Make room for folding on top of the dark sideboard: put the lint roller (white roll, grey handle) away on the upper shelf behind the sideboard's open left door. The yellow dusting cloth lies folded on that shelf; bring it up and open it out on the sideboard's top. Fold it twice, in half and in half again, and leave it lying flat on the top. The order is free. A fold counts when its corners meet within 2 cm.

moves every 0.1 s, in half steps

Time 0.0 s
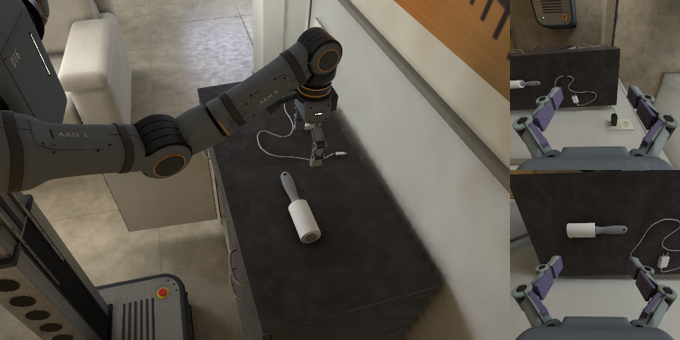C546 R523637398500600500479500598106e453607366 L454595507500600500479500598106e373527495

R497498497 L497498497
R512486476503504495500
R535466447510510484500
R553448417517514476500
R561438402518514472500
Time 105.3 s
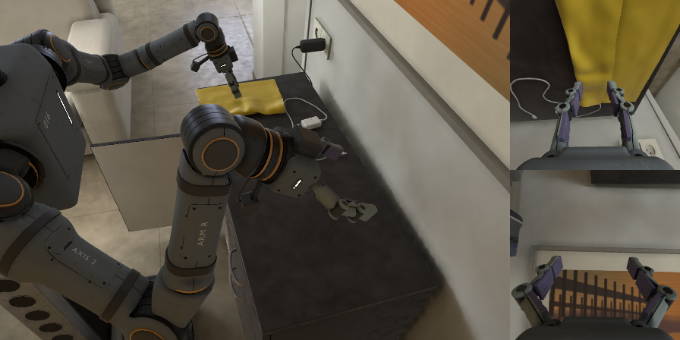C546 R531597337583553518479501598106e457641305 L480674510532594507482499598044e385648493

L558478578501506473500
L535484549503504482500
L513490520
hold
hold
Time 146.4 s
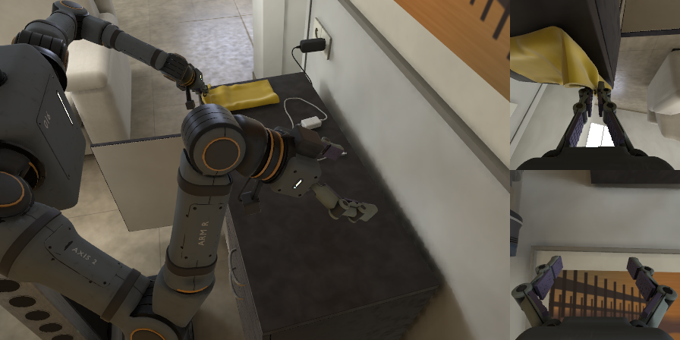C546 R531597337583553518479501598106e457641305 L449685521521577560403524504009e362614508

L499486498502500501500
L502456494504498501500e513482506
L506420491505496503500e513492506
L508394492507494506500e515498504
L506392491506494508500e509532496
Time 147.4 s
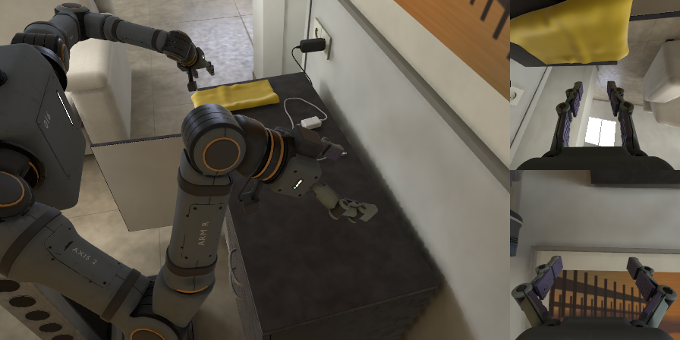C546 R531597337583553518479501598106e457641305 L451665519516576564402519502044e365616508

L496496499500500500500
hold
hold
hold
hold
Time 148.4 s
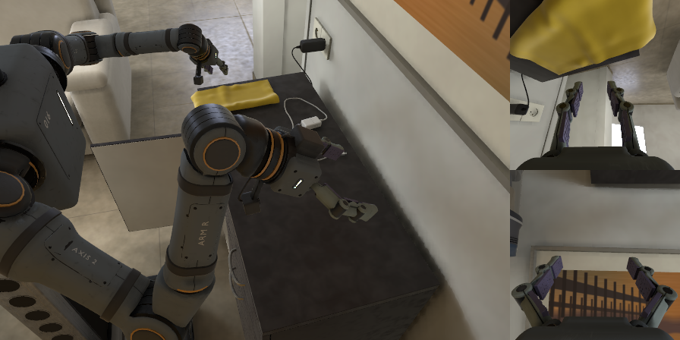C546 R531597337583553518479501598106e457641305 L464670530524580555405509529044e368633503

L573522567498562514497
L567520566499562510500
L564518565500562506500
L561518566501562504500
L559518565501562502500
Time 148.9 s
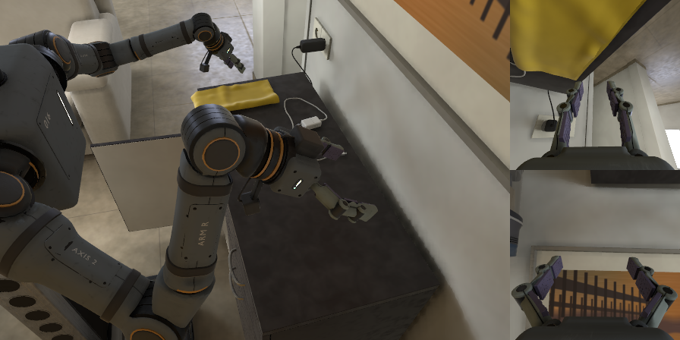C546 R531597337583553518479501598106e457641305 L478675545539583539427503568041e377641499

L557520565502562501500
L558520563505562497500
L558522563507560496500
L555520558508558494500
L537512539507540496500
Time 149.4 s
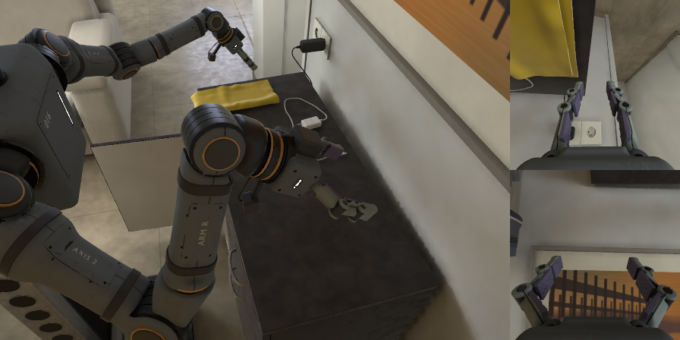C546 R531597337583553518479501598106e457641305 L491680558554582520463501593041e394641496

L520504518
hold
L498496499502502499500
hold
hold
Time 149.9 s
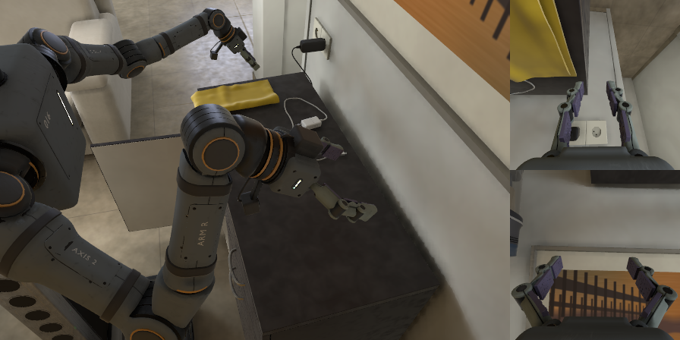C546 R531597337583553518479501598106e457641305 L492680560556581518469500595041e399639495

L499496498
L505498481499500502500
L515502452500500506500
L525506428500500508500
L530510419499500510500
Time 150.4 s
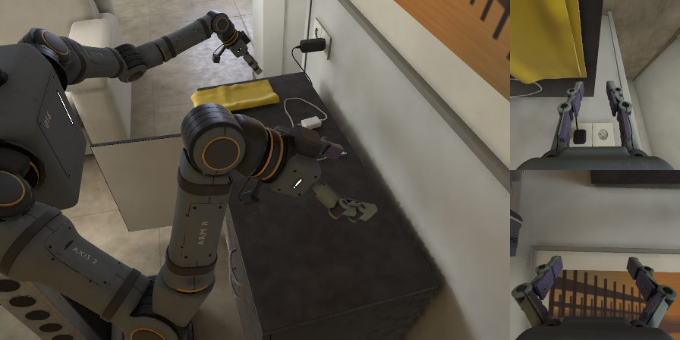C546 R531597337583553518479501598106e457641305 L495681552553583518469499595041e399641494

L525518430
L515532452498500506500
L507536475
L501532490499500502500
L499518496500500500486
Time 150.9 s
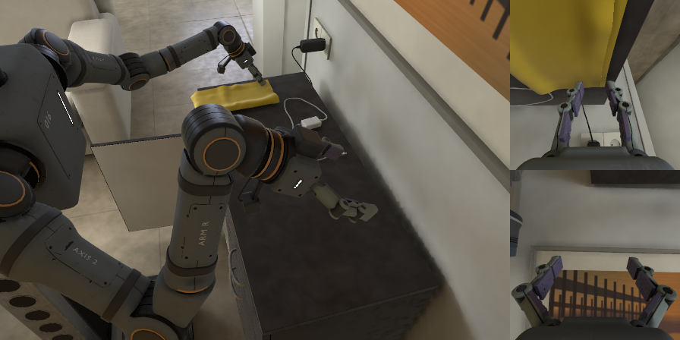C546 R531597337583553518479501598106e457641305 L498688544550585518469498595041e402646490

L498508493
L501502490500500500476
L502498486
L502498486500500500490
L502498486500500500491
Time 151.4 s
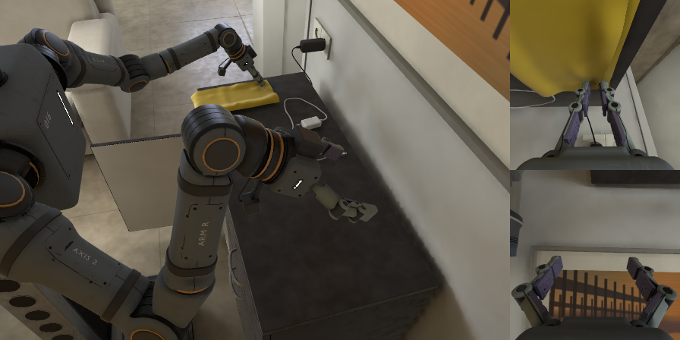C546 R531597337583553518479501598106e457641305 L499689542550585518469498595017e401647489

L502498486500500500492
L502498486500500500490
L501498488500500500492
hold
L500496494
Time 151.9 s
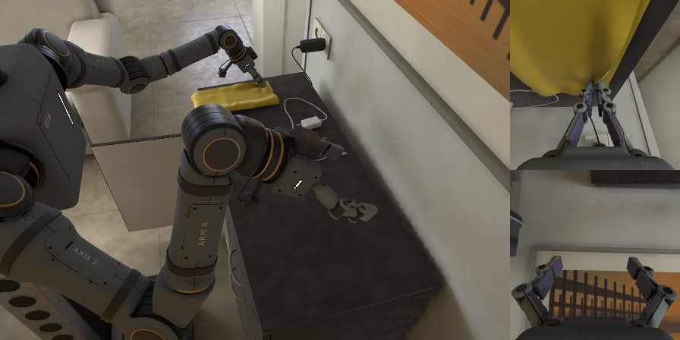C546 R531597337583553518479501598106e457641305 L499689540550585518469498595006e401648488

L499498496500500500495
hold
hold
L498496499
hold
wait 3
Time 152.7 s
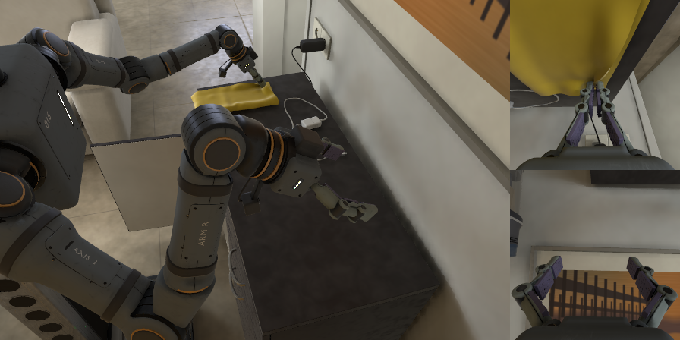C546 R531597337583553518479501598106e457641305 L499689540550585518469498595003e401648488

L496470493
L491442485
L486420474
L483418464
L480418459
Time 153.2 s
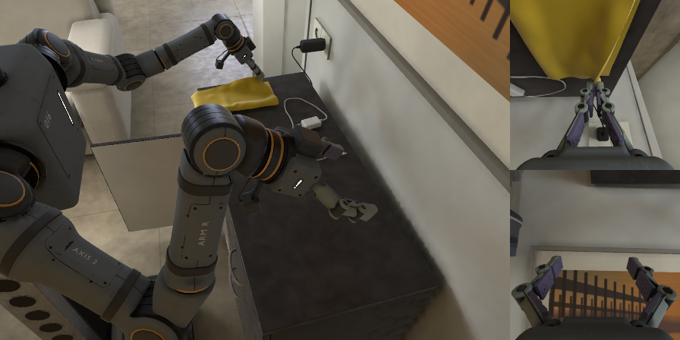C546 R531597337583553518479501598106e457641305 L498676536550585518468498595003e398647490

L482424460
L485448471
L492472483498502501500
hold
hold
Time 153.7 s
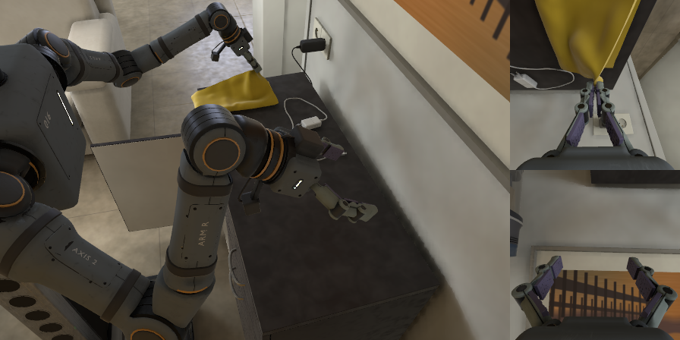C546 R531597337583553518479501598106e457641305 L495668532549585517469499595003e395645493

hold
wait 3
L507500512
L516504527502498499500
L520516534
L518528532
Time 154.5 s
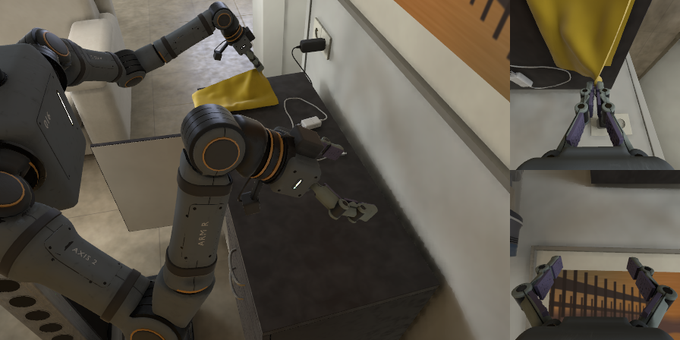C546 R531597337583553518479501598106e457641305 L498669535549585518469499595003e399644492

L514540526
L510544525
L508548523
L508546523
L505532514
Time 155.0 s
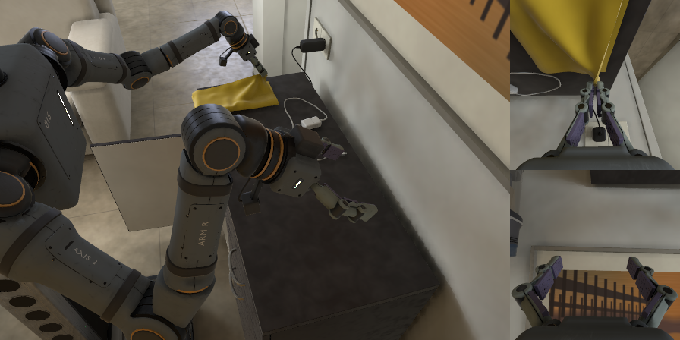C546 R531597337583553518479501598106e457641305 L501679541550585518469498595003e403645489

L500516506502500499500
hold
L496498499
hold
hold
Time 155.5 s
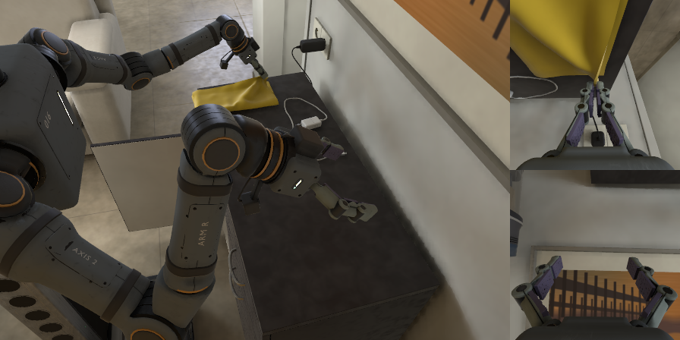C546 R531597337583553518479501598106e457641305 L501681542550584519469498595003e404645489

L498516506
L497534512499500502500
L497544512
L498540508500500500500
L505526512
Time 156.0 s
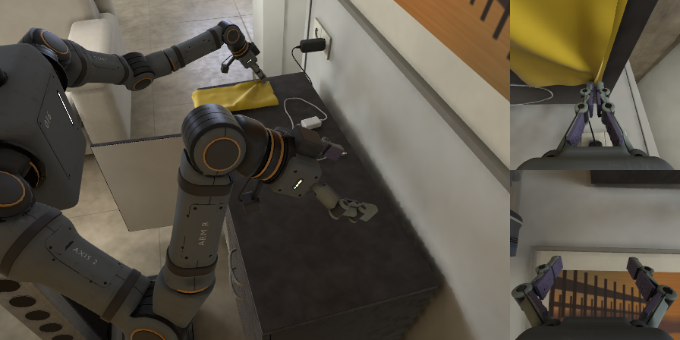C546 R531597337583553518479501598106e457641305 L501688544550585518469498595003e405645488

L510512517
L519500524
L520500524
L520500526
L519498524
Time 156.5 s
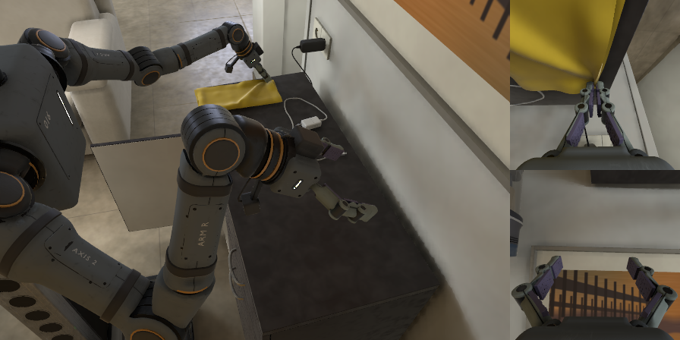C546 R531597337583553518479501598106e457641305 L505689549550585517469499595003e413639487

L512498516
hold
hold
hold
hold
L495492497
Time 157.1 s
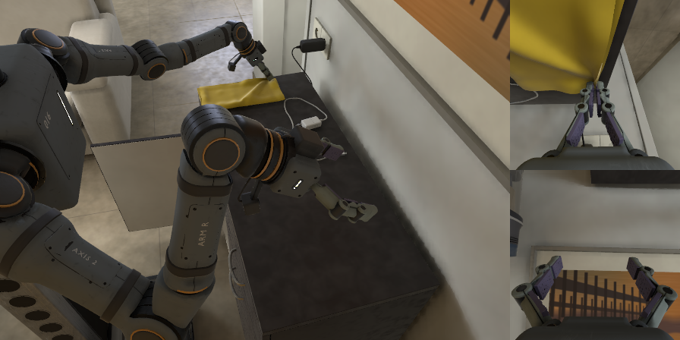C546 R531597337583553518479501598106e457641305 L507689551550585518469498595003e417635487

L495484495500500500517
L494484498
L493486502500500500536
L492488506
L491482510
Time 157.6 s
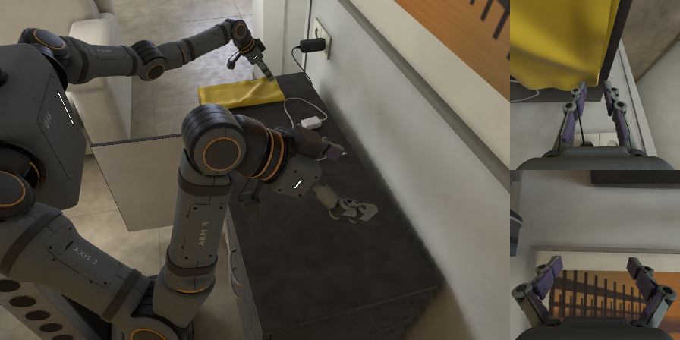C546 R531597337583553518479501598106e457641305 L506688551550585518469498595030e416635488

L483464518
L468448527
L448448538
L437462543
L450478534
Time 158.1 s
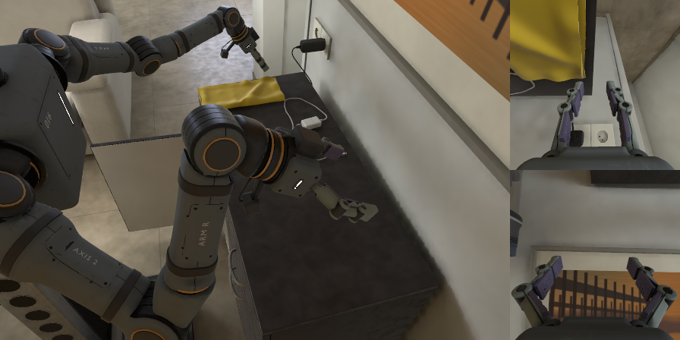C546 R531597337583553518479501598106e457641305 L499679558550585518469498595041e411634492

hold
hold
hold
hold
hold
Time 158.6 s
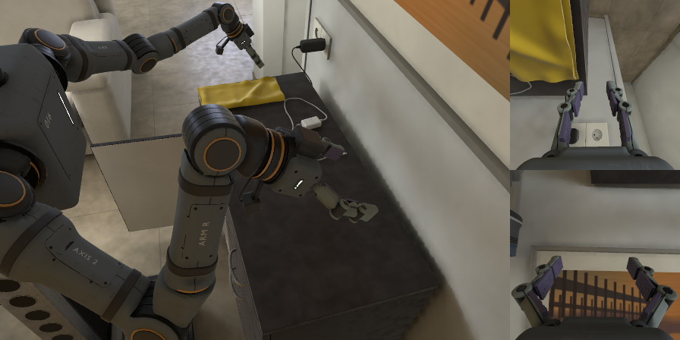C546 R531598337583553518479501598106e457641305 L496678561550585518469498595041e410633493

hold
hold
L495496497
hold
hold
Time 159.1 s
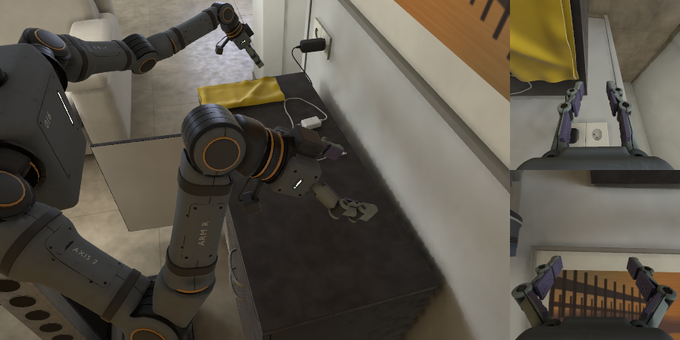C546 R531597337583553518479501598106e457641305 L496678561550585518469498595041e409634494

hold
L497498497
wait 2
L471496476509524513500
L444496454518548526503
L421494438526566536500
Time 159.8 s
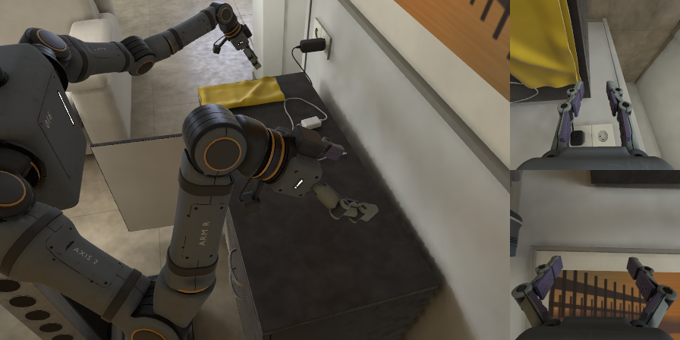C546 R531598337583553518479501598106e457641305 L493678558546587517479492598041e405636494

L415496430528572541504
L414496427528572541500
L416496428528572543500
L415496430528572543500
L415494430528574543500
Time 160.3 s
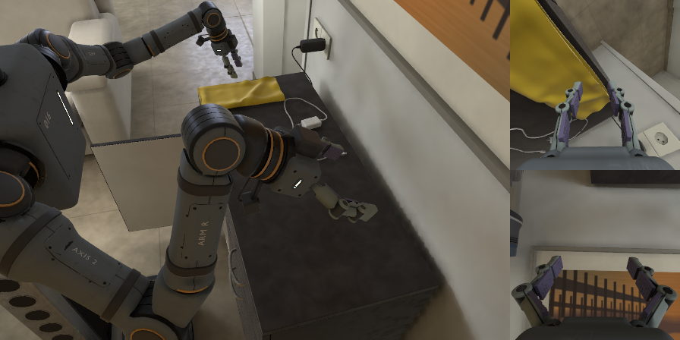C546 R531597337583553518479501598106e457641305 L475678544528594518535473590045e387641498

L415494430528574543500
L415492430527572545503
L415492430527572545500
L415492430527570547500
L417492430527570547500
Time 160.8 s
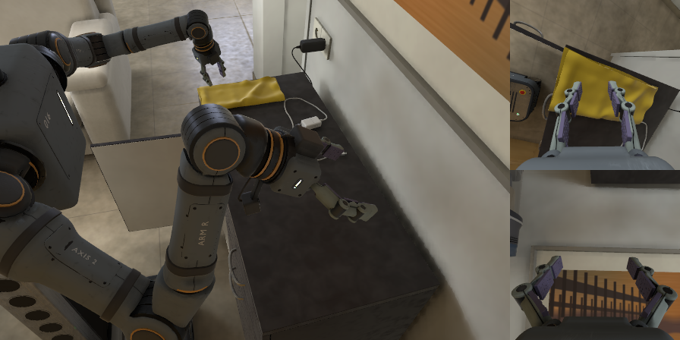C546 R531597337583553518479501598106e457641305 L459677531512595528578473556047e371634503

L422492434525566546500
L444494454516548533500
L467496475
hold
hold
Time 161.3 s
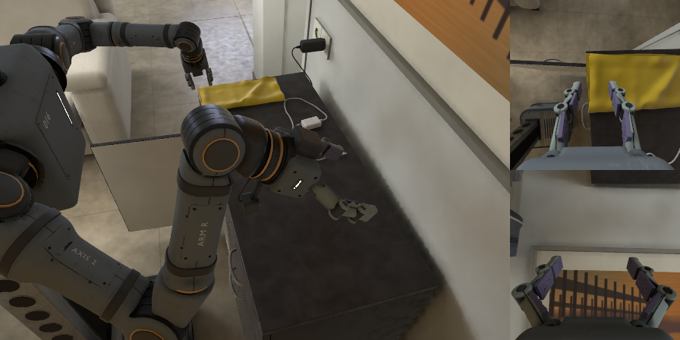C546 R531597337583553518479501598106e457641305 L448676521501592539597489521048e366624506

hold
hold
hold
L496524499496502499500
L496550501490502497500
